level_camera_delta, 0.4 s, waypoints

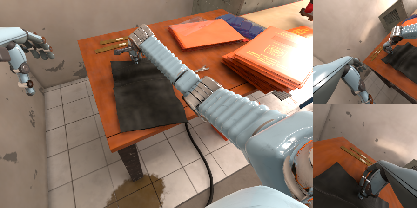R -104 459 643, 0 100 0, -25 0 97, 16, tips 15 58 128, 25 90 127, 6 91 127, -11 90 122, -28 93 106. L -293 254 307, 0 100 0, 13 0 -99, 108, tips 16 -23 126, 25 -155 127, 7 -155 127, -11 -156 122, -28 -156 103. Camera 477, 0 79 62, 100 0 0

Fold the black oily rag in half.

R502511498500500500484t502535490i497489495m499494497r500499500l500500500 L500501501500500500500
